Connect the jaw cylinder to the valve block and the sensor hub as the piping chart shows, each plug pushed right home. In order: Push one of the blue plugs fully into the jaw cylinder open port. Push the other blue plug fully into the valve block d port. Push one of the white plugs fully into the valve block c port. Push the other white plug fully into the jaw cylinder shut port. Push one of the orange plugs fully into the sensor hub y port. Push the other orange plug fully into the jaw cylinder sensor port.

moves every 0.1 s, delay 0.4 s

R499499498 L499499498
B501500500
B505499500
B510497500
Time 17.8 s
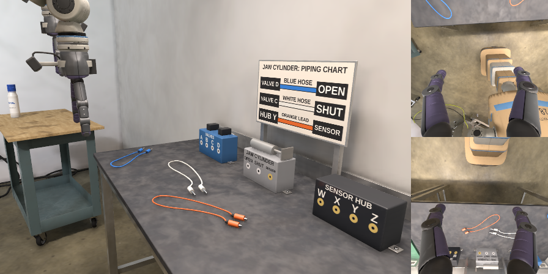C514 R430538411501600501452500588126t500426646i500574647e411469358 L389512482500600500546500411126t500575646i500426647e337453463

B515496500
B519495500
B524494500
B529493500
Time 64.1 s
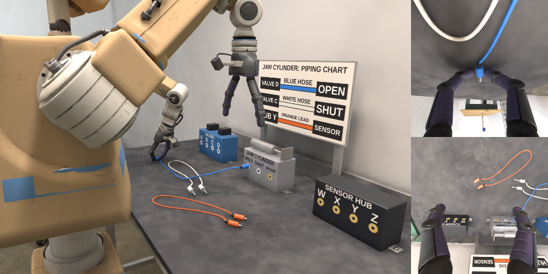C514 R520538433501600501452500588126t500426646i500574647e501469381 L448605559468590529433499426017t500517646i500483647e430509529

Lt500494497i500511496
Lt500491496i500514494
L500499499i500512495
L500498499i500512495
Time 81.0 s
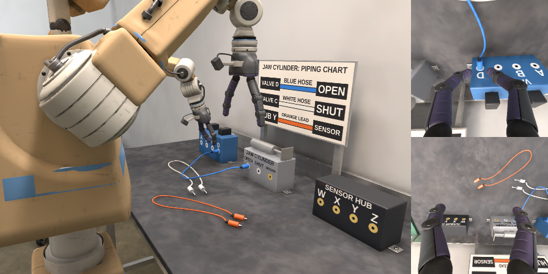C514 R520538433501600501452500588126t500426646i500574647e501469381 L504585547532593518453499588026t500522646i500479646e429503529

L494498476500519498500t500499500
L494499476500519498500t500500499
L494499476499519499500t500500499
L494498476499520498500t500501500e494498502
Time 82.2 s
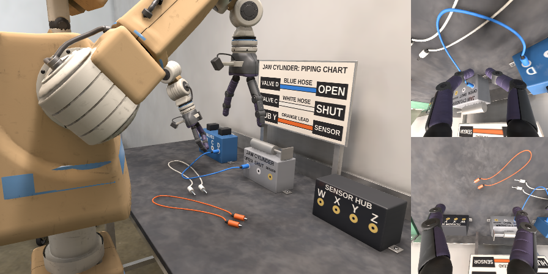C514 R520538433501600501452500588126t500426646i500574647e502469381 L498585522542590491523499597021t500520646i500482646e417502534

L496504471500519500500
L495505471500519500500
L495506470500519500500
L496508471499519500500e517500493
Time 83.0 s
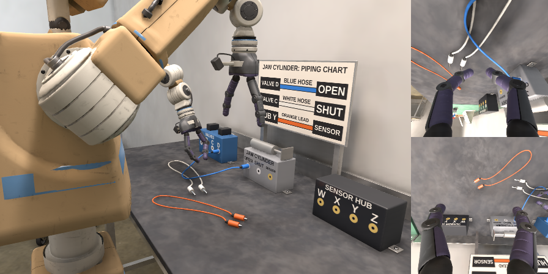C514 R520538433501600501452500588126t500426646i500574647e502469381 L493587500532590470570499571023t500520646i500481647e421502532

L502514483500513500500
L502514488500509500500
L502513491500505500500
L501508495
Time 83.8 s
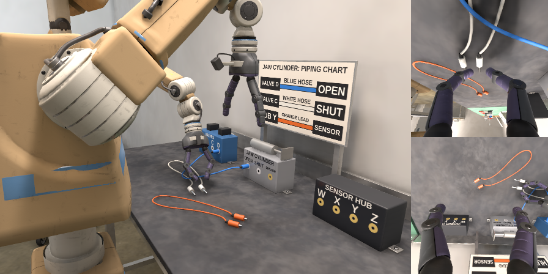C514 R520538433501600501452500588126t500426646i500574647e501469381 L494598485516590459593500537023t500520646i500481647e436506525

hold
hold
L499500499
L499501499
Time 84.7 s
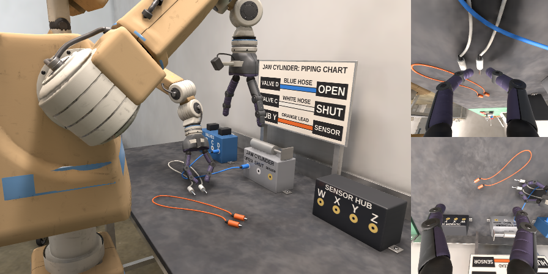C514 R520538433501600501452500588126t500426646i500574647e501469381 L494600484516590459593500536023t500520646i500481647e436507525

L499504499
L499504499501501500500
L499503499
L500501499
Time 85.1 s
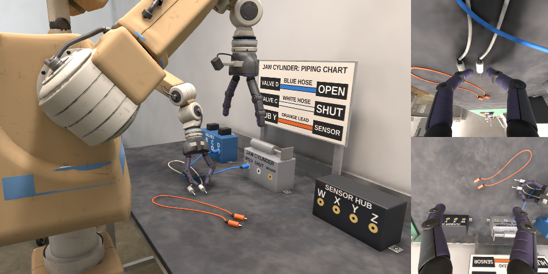C514 R520538433501600501452500588126t500426646i500574647e501469381 L494603484516590459593500536023t500520646i500481647e437509525

L500500498
hold
L499499498
L499499499
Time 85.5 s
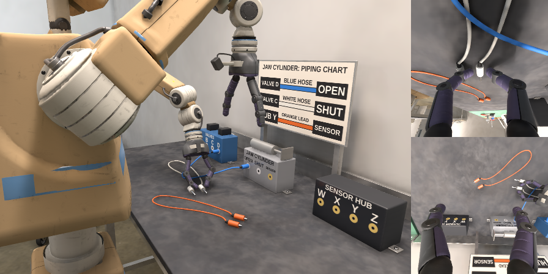C514 R520538433501600501452500588126t500426646i500574647e501469381 L494605484516590460593500535023t500520646i500481647e437510525

L499500499
hold
hold
hold
L499500498i500499500
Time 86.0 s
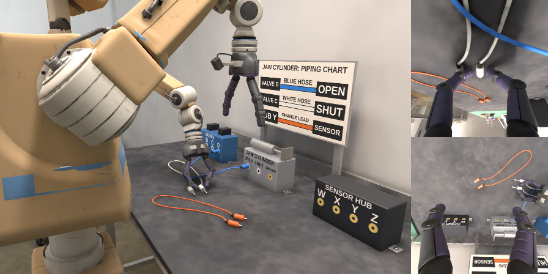C514 R520538433501600501452500588126t500426646i500574647e501469381 L494605484516590460593500535023t500520646i500481647e438511525

hold
L499498499
hold
hold
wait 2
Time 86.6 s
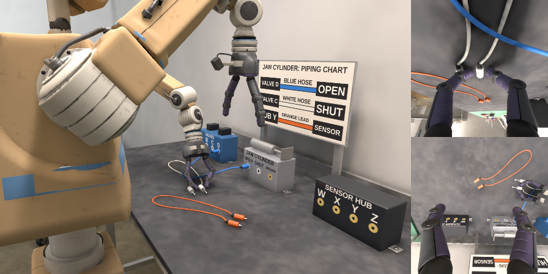C514 R520538433501600501452500588126t500426646i500574647e501469381 L494605484516590460593500536022t500520646i500481647e438511525

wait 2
L500499498
hold
L499500499
L499500499
hold
Lt500498500i500501500
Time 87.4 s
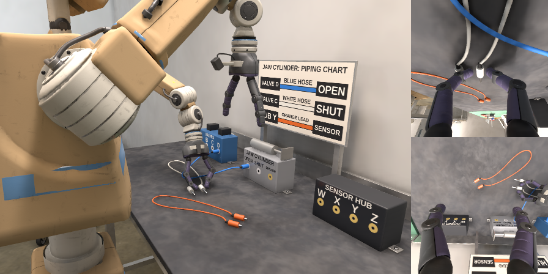C514 R520538433501600501452500588126t500426646i500574647e501469381 L494605484516590460593500536023t500520646i500481647e438511525

Lt500494500i500505500
hold
Lt500494500i500505500
Lt500494500i500505500
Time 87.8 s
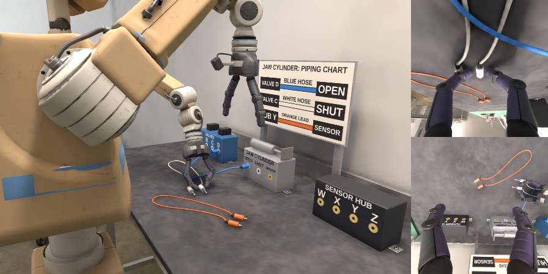C514 R520538433501600501452500588126t500426646i500574647e501469381 L494605484516590459593499535023t500520646i500481647e438511525

Lt500494500i500505500
Lt500497499i500503499
Lt500495497i500509496
Lt500492496i500513494
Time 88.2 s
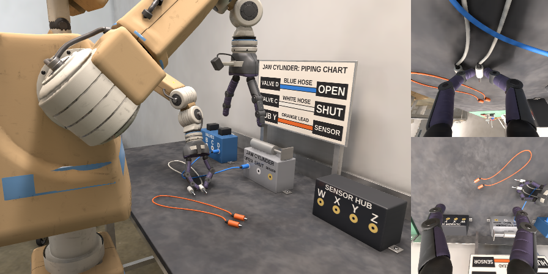C514 R520538433501600501452500588126t500426646i500574647e501469381 L494605484516590460593499536013t500515646i500485647e438511525

Lt500491495i500513494
Lt500490496i500513495
hold
hold
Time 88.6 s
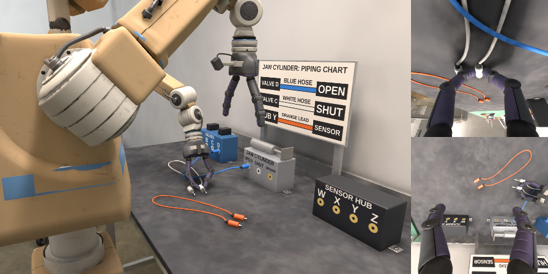C514 R520538433501600501452500588126t500426646i500574647e501469381 L494605484516590460593499536010t500513647i500486647e438511525

L499498499t500489496i500515494
L499497499t500488495i500516493
L499495498t500490496i500514494
L499494498t500494498i500510497
L500493499t500495498i500508497
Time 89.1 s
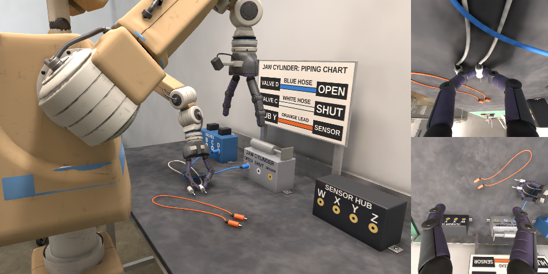C514 R520538433501600501452500588126t500426646i500574647e501469381 L494606484516590460593499536009t500513646i500487646e438511525

L500492499
L500489499
L499488498
L499487498
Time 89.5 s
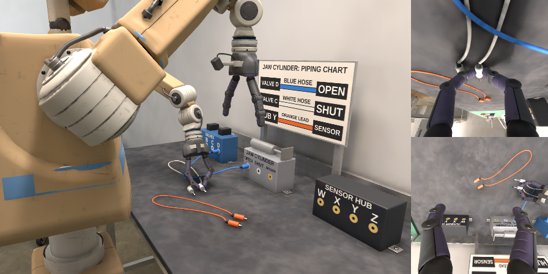C514 R520538433501600501452500588126t500426646i500574647e501469381 L493604484516590460593500535009t500513646i500487647e437510525

L499486498
L500486499
L500487499
L499492499
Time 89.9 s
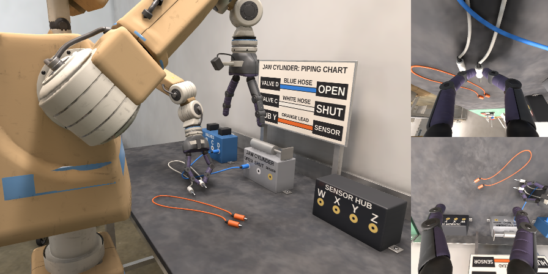C514 R520538433501600501452500588126t500426646i500574647e501469381 L494601484516590460593499536010t500513646i500487647e437508525

hold
hold
hold
hold
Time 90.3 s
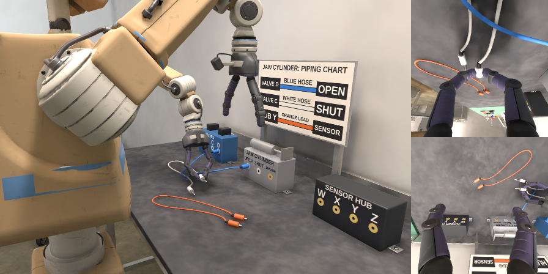C514 R520538433501600501452500588126t500426646i500574647e501469381 L494596484516590460593499536010t500513646i500487647e435505525

L499496502500496500500
L499493505500492500500
L500489509501488500500
L500488512501485500500
L499488514501483500500
L498489515500483500500
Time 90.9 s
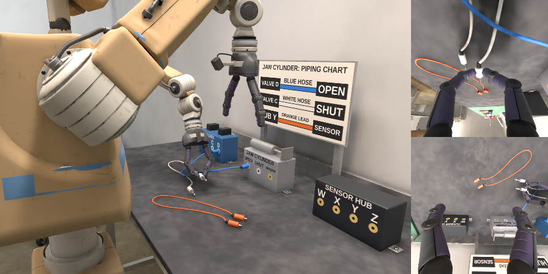C514 R520538433501600501452500588126t500426646i500574647e501469381 L494595485517590460592500539010t500513646i500487647e435505526

L498491517500484500500
L498493517501484500500
L499494518501484501500
L498495518501484501500
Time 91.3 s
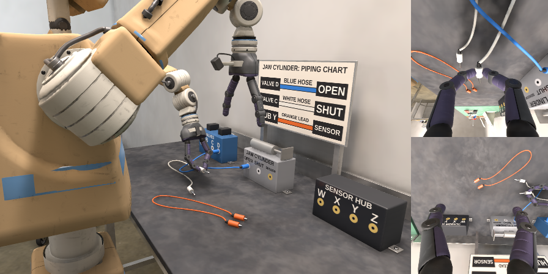C514 R520538433501600501452500588126t500426646i500574647e501469381 L494591490525590465582499557009t500513646i500487647e429504529

L497497521500484501500e491498503
L496498522500484500500
L496497523501485500500
L494497523501485501500
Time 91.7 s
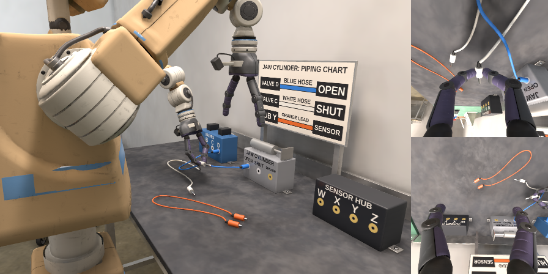C514 R520538433501600501452500588126t500426646i500574647e501469381 L494589498532591472567499574009t500513646i500487647e423503532

L494497523501484501500
L494497524501484501500
L495497526501484500500
L495497527500485500500
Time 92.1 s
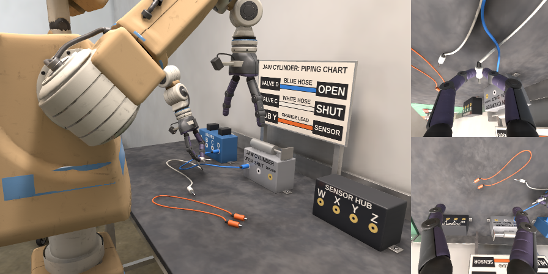C514 R520538433501600501452500588126t500426646i500574647e501469381 L493588508537591480549499587009t500513646i500487647e418503533

L494497526500485501500
L494497525501484501500
L495498525501484501500
L495499524501484500500
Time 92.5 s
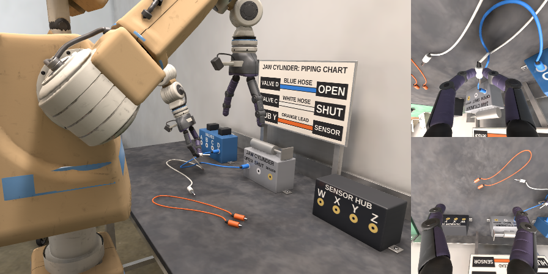C514 R520538433501600501452500588126t500426646i500574647e501469381 L491588519539591489528499596009t500513646i500487647e413503535

L496499524500485500500e500499500
L497499526500485501500
L498500527501485501500
L497503527501485501500
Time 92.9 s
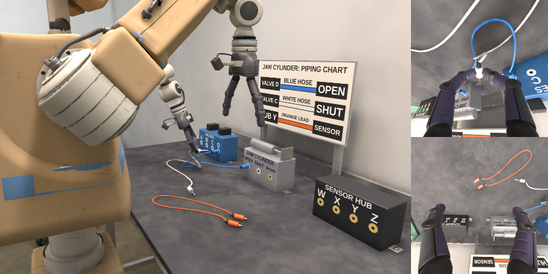C514 R520538433501600501452500588126t500426646i500574647e501469381 L489587530540592498506500600009t500513646i500487647e410504536

L497504528501485501500
L498506527500485501500
L501507522500485500500
L505507518501485500500
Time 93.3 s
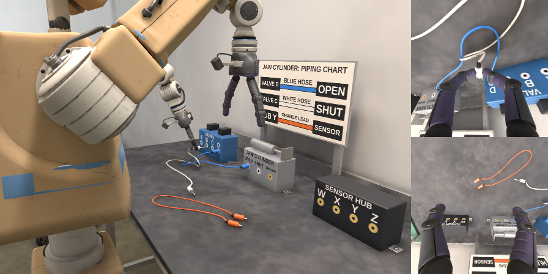C514 R520538433501600501452500588126t500426646i500574647e502469380 L488588541538592506485500599009t500513646i500487647e410504536

L509507512501488500500
L512506507501492500500
L511505505500494500500
L509504503500496500500
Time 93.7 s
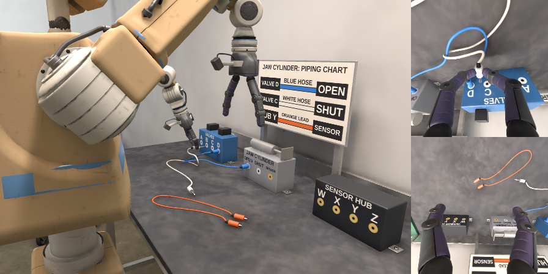C514 R520538433501600501452500588126t500426646i500574647e502469380 L488591552536592514464500593009t500513646i500487647e412506536

L505502501
hold
hold
hold
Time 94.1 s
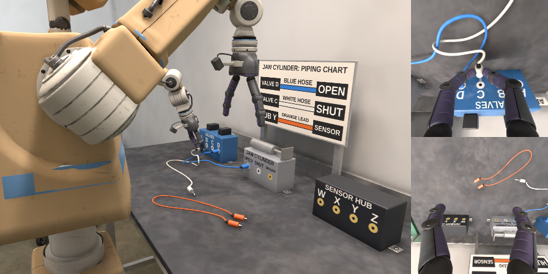C514 R520538433501600501452500588126t500426646i500574647e502468380 L493595556533593518453500588009t500513646i500487647e419508534

hold
hold
L500498499501500499500
L501497500502500498500
L502497500502501496500
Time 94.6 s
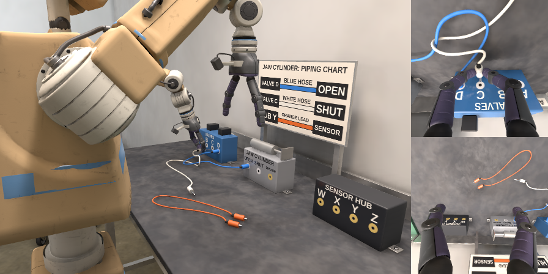C514 R520538433501600501452500588126t500426646i500574647e502468380 L494595557533593518453500588009t500513646i500487647e421509533

L502498500502501496500
L501498500502501496500
L501498500502501497500
hold
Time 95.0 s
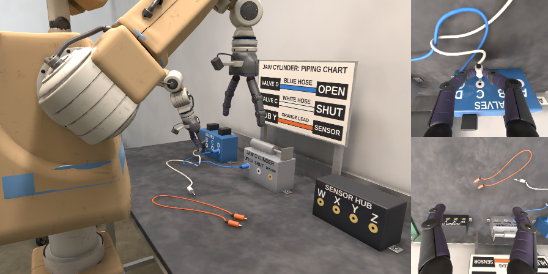C514 R520538433501600501452500588126t500426646i500574647e502468380 L495595557535592519453499588009t500513646i500487647e420509534

hold
hold
hold
hold
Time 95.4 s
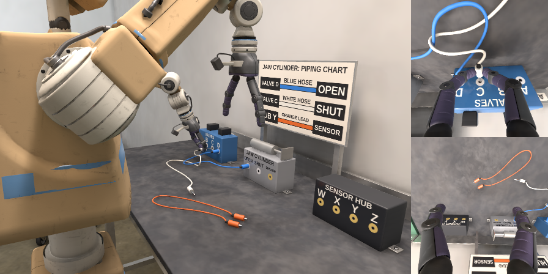C514 R520538433501600501452500588126t500426646i500574647e502469380 L496595558540589521454500589009t500513646i500487647e418510535

hold
hold
hold
hold
L501497498
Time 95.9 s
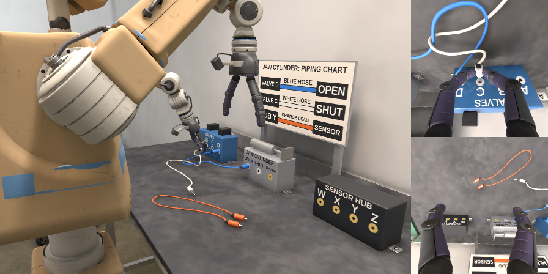C514 R520538433501600501452500588126t500426646i500574647e502469380 L496595558540589521454500589009t500513646i500487647e418510535

L501497499
L501497499
L501498500
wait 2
L500498499
hold
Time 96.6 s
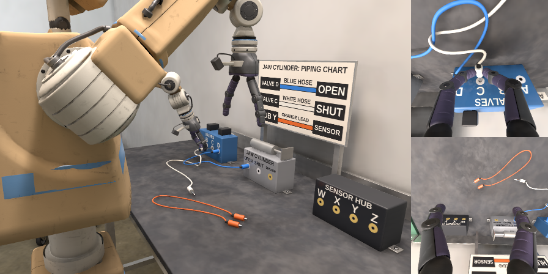C514 R520538433501600501452500588126t500426646i500574647e502469380 L496595558540589521454500589009t500513646i500487647e418510534

L501498499
L501498500
L502498500
hold
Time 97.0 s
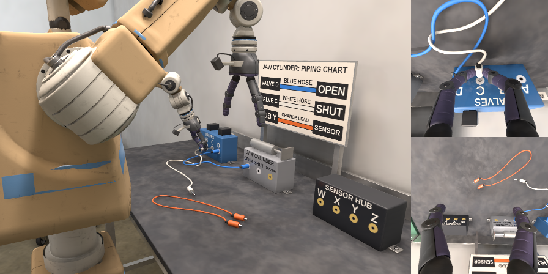C514 R520538433501600501452500588126t500426646i500574647e502469380 L496595558540589521454500589009t500513646i500487647e418510534

L501499499
L501499500
L502499500
hold
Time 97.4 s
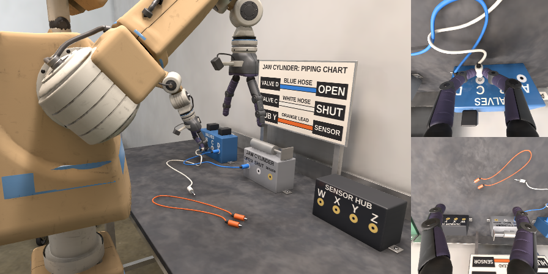C514 R520538433501600501452500588126t500426646i500574647e502469380 L497595558540589521454500589009t500513646i500487647e419510534

hold
L500498499t500494498i500510496
Lt500495498i500509496
hold
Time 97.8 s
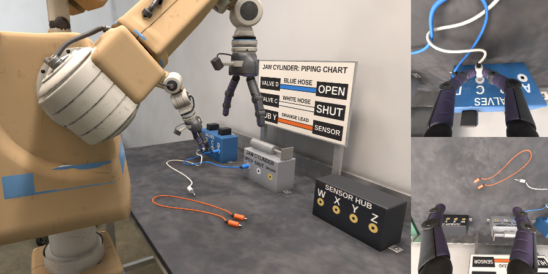C514 R520538433501600501452500588126t500426646i500574647e502468380 L498595559540589521454500589009t500513646i500487646e420510534

Lt500493498i500511496
Lt500492497i500512495
Lt500491496i500514494
Lt500485493i500522489
